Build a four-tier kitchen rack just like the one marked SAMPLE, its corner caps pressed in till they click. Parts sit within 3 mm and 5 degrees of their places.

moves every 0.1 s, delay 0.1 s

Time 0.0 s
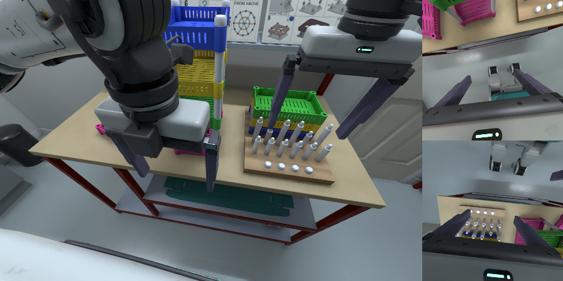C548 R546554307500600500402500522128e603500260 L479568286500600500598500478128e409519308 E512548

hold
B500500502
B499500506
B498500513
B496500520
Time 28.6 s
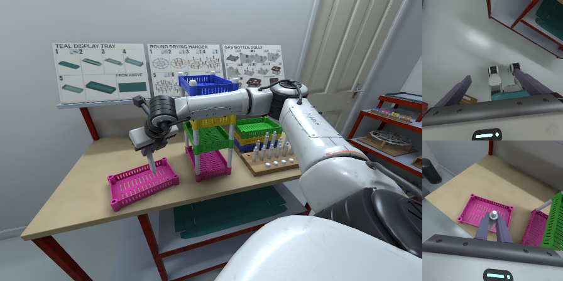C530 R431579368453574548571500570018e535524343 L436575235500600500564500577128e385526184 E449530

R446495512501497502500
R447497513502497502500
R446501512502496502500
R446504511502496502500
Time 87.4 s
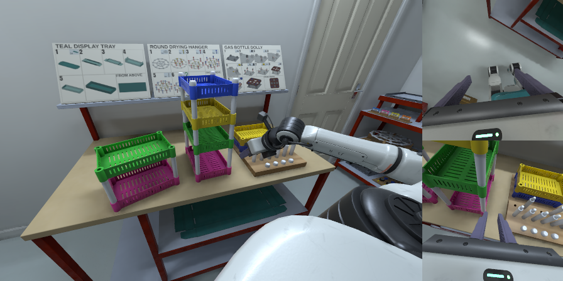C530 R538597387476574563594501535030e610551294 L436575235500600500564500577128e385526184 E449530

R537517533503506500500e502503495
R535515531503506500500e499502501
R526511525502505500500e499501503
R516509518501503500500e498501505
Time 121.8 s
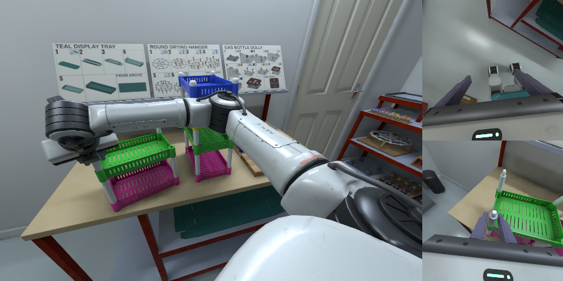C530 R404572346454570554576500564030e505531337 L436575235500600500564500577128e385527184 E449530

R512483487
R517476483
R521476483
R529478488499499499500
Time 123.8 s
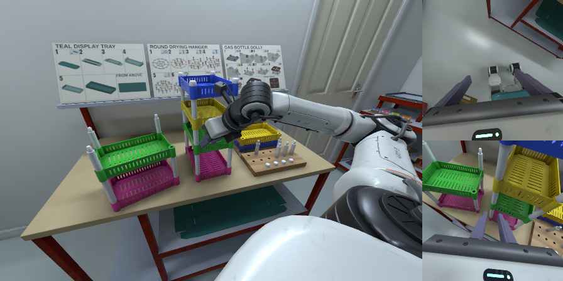C530 R498570367462572558584500555030e596542319 L436575235500600500564500577128e385526183 E449530

R549515520500506500500
R550515521500506500500
R550515523500506500500
R549516523500505500500e516508466
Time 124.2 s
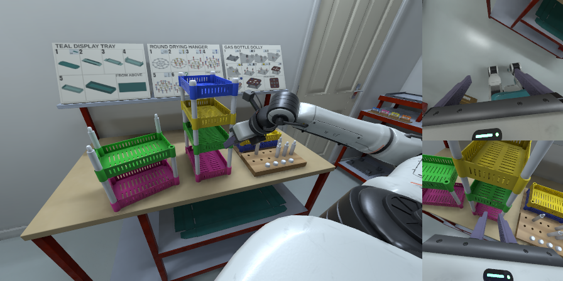C530 R520577376467572561588500547030e607546302 L436575235500600500564500577128e385526184 E449530

R548518523500505500500e512510470
R547519524500506500500
R547519524501505500500
R546519524501505500500
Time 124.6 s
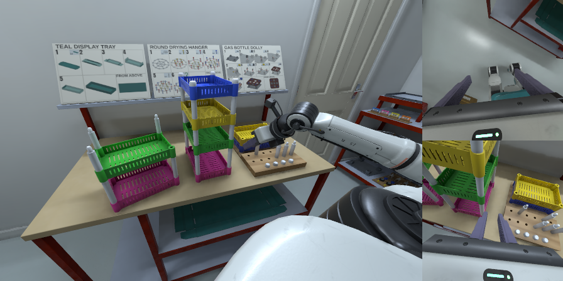C530 R541586386471572563591500541030e612549290 L436576235500600500564500577128e385527183 E449530

R545518525501505500500e502506490
R545518526500505500500e501507494
R546519526501505500500e500504497
R547520526501505499500e500503499
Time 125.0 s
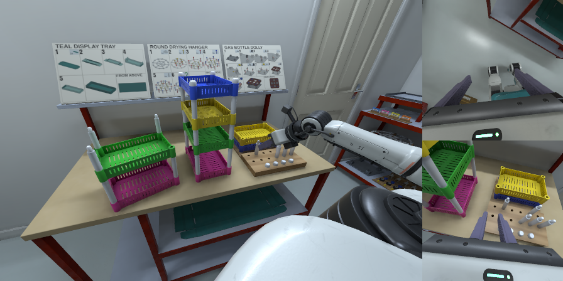C530 R561594398476571566594501534030e612551287 L436575235500600500564500577128e385527183 E449530

R547521525501504499500e499504502
R545520524500504500500e498505505
R542518522500504500500e497505507
R533514517501504500500
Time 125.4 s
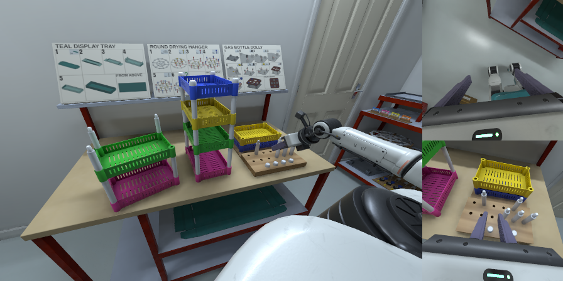C530 R583603409480571567596501528030e611553289 L436575235500600500564500577128e385527183 E449530

R523510512
R512504507
R504501502
hold
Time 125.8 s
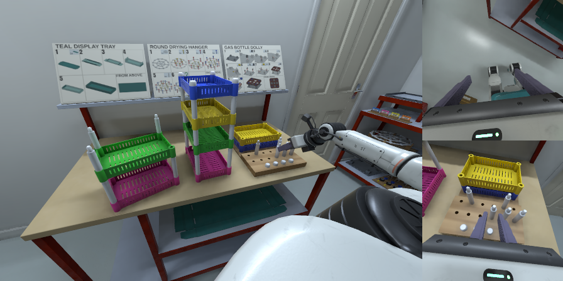C530 R587605411481571568596500527030e611554291 L436575235500600500564500577128e385526183 E449530

hold
R497511510
R494522520
R493523523
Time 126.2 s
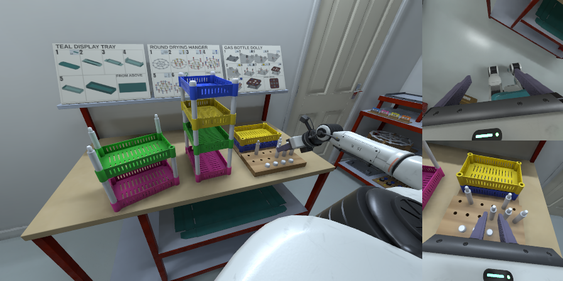C530 R586610416481571568596500527030e609554296 L436575235500600500564500577128e385527184 E449530

R495518518e491504519
R497509509e495503509
R499503502e498502504
hold
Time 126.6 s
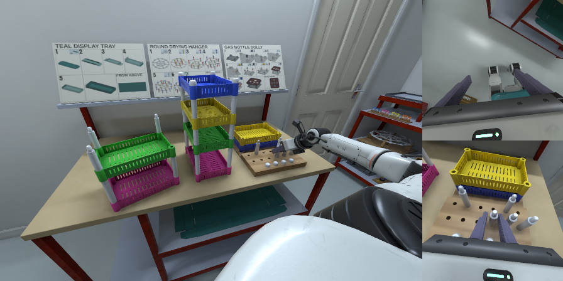C530 R585615420481571568596500527030e606556301 L436575235500600500564500577128e385526184 E449530

R501501500500501500470
hold
hold
hold
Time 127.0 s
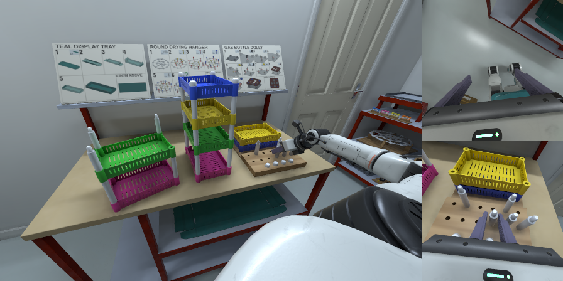C530 R585615420481571568597500526019e606556301 L436576235500600500564500577128e385527184 E449530

hold
hold
R500498500
R500492500
R500485499
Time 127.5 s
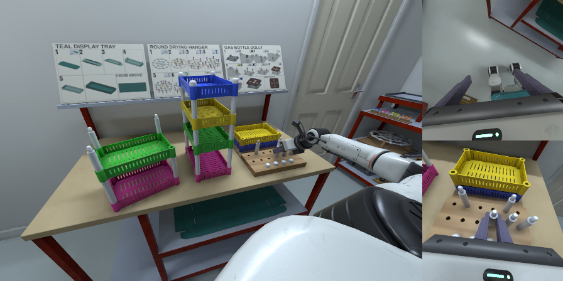C530 R585614420481571568597500526018e607555301 L436576235500600500564500577128e385527183 E449530

R500479499
R500476500
R501477501
R500481501e500499501
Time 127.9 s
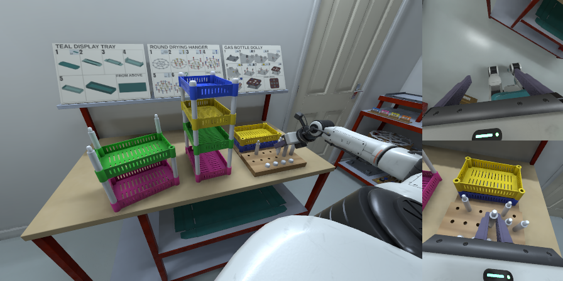C530 R585604420482571568597500526018e607553300 L436576235500600500564500577128e385527184 E449530

R500489501
R500496501
hold
hold
R492496494500499500500
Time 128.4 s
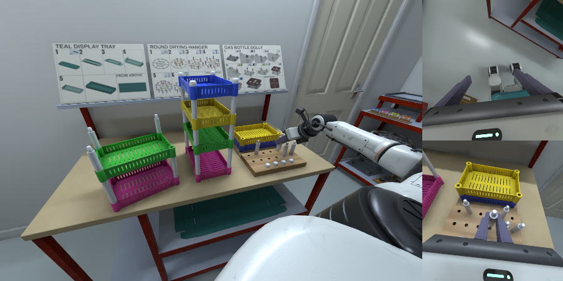C530 R585601421481571568597500526018e607553300 L436575235500600500564500577128e385527184 E449530

R482490486
R473485479500498500500e506498487
R466483474499497500500e506499486
R463481471499497500500e506497486
